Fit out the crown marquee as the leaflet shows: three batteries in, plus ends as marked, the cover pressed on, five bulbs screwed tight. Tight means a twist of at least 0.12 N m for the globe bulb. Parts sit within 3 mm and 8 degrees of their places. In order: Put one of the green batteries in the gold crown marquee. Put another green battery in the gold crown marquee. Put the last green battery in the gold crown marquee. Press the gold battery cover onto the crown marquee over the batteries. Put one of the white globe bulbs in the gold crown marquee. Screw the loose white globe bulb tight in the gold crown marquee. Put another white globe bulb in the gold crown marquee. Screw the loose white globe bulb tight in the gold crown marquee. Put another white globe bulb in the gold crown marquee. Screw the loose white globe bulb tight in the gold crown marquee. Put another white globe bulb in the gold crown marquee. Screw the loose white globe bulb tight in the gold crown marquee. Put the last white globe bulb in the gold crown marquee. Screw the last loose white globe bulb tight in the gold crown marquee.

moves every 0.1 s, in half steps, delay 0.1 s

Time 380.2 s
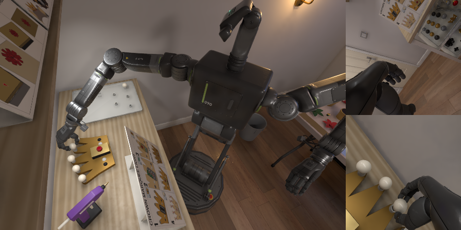C549 R377708373500600499425499434027t515525624i523566626m506566625r490543556l478542551e437623444 L642684316504589455594511531060t515491624i521416625m504416625r488415622l473416611e680572367

R499502498501552502500
R499502498501560502500t503516496e501524491
R499502498500578500500t503517496i498487496
R499502498500594500500
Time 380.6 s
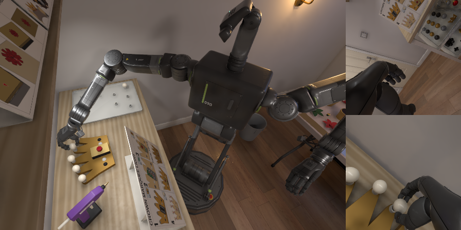C549 R377708373499600499405499468027t515524624i523566626m506566625r490543556l478542551e437627442 L642684316504589455594511531060t515491624i521416625m504416625r488415622l473416611e680572367

R499502498500600500500
R499502498500600500500
R499502498502602499500
R499502496502602499500e505520396
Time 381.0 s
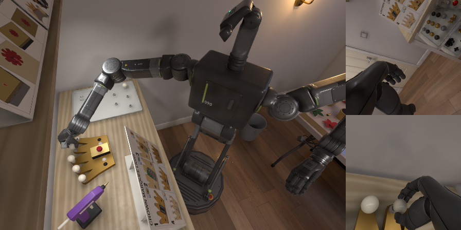C549 R377708374499600499411499546027t514524624i523566626m506566625r490543556l478542551e436632427 L642685316504589455594511531060t515491624i521416625m504416625r488415622l473416611e680572367

R499502496502600499500
R501502496502590499500
R501502497502554499500
hold
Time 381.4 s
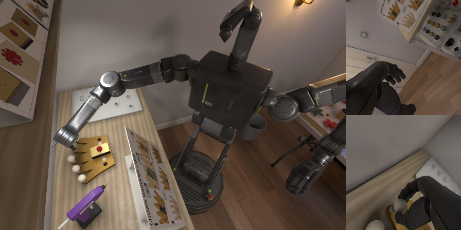C549 R377708374499600500450499586027t513524624i523566626m506566625r490543556l478542551e439636408 L642685316504589455594511531060t515491624i521416625m504416625r488415622l473416611e680572367

hold
Rt504517496i499489497m500494498
Rt502508499i500495499m500497499
Rt499500500i499500500m500501500
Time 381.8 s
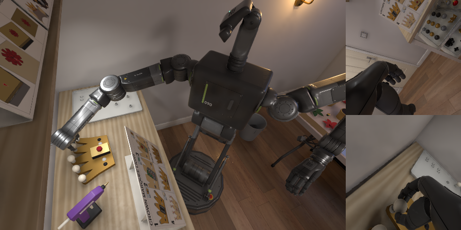C549 R378708374499600501452499588027t514524624i524566626m506566625r490543556l478542551e439636408 L642684316504589455594511531060t515491624i521416625m504416625r488415622l473416611e680572367

R499502496500492500500t500499500i499501500m500501500
R499502496500460500500t500498500i499502500m500502500
R499502498500424500500t500498500i500502500m500502500
R499500498500404500500t500496500i500503500m500503500
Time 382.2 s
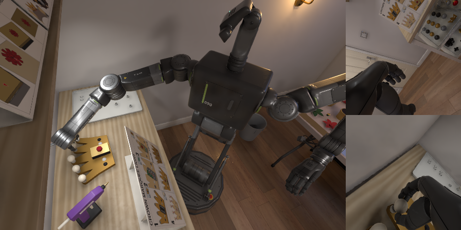C549 R377708373499600501430499572033t513522624i523569626m506569625r490543556l478542551e437634417 L642685316504589455594511531060t515491624i521416625m504416625r488415622l473416611e680572367

R500498500500402500500t501497500i500506499m500505500r500498504l501498502e490470595
R500498500500400500500t501499500i500504499m500503500r500499504l501498505
R499498498499400498500t501501500i501502499r500498507l501498505
R499498498499400498500t501501500l500499502
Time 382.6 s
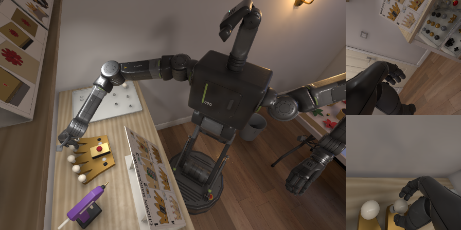C549 R377708373499600500400499508039t514520624i523573625m506573625r490541561l479539555e437629435 L642684316504589455594511531060t515491624i521416625m504416625r488415622l473416611e680572367

R499498496500402500500r500499505l500500502
R497498499498418501500r500500502l500500502e502482535
R496498499498434501500r500500502
R497496499500442500500l500500502
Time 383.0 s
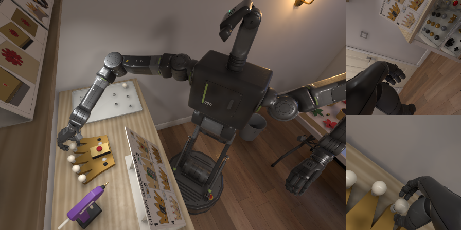C549 R378708373499600500411499454038t515520624i524573625m506573625r490540565l479539558e438626444 L642684316504589455594511531060t515491624i521416625m504416625r488415622l473416611e680572367

R497498499500456500500
R497498497498478501500
hold
R499498498
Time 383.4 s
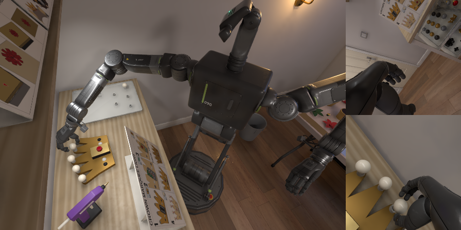C549 R377708373499600499425499433038t515520624i524573625m506573625r490540566l478539559e438626445 L642684316504589455594511531060t515491624i521416625m504416625r488415622l473416611e680572367

hold
Rt500503500i500498500m500497500
R497500499t500505500i500496500m500495500
R497502499t500505500i500496500m500495500
R495502498t500499500i500496500m500495500
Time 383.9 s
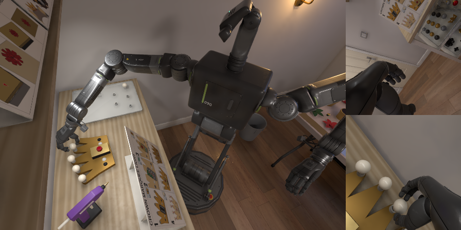C549 R377708373499600499425499434033t515522625i524571625m506569625r490540566l478539559e438626445 L642684316504589455594511531060t515491624i521416625m504416625r488415622l473416611e680572367

R495502498t500499500i500496500m500495500
R495502498i500496500m500495500
R497502499500504500500i500496500m500495500
R499502498502524499500i500496500m500495500
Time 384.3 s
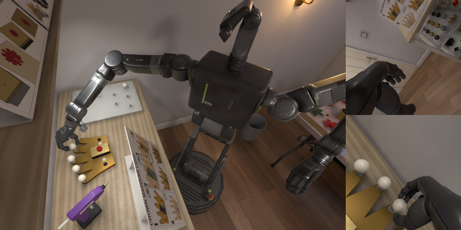C549 R376709373499600499425499434030t515519625i524566625m506563625r490540566l478539559e438626444 L642684316504589455594511531060t515491624i521416625m504416625r488415622l473416611e680572367

R501500497502546499500i500498500m500495500e501514497
R501500497500558500500t500506499m500498499e503524497
R502500499500572500500t502514498i499496499m500496498r500500498l501500499
R501498497500588500500t503520496i498493498m500493496r500500497l501500497
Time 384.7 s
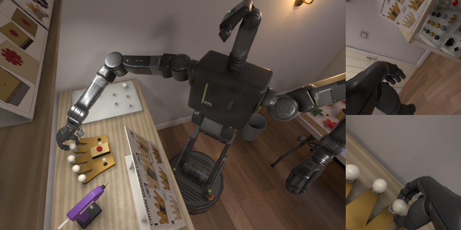C549 R376709373500600500405500469028t514520625i524564625m506561626r490540566l479539559e438630443 L642684316504589455594511531060t515491624i521416625m504416625r488415622l473416611e680572367

R501498496501598502500t503520496i498492498m500492496
R501496496501600502500t504521495i499491497m500490496r500500497l501500497
R501498496500602500500t504520495r500500497
R501498496500602500500l500500498
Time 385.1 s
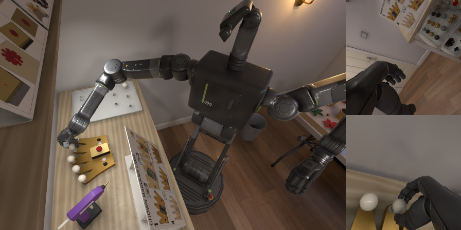C549 R376709374499600499404499529026t514521625i524564625m507561625r491540562l479539556e437635429 L642684316504589455594511531060t515491624i521416625m504416625r488415622l473416611e680572367

R501498497502602499500r499500497l500500498
R501498497502600499500
R502498499502572499500t504521495m499491496r500501497l500501498
hold
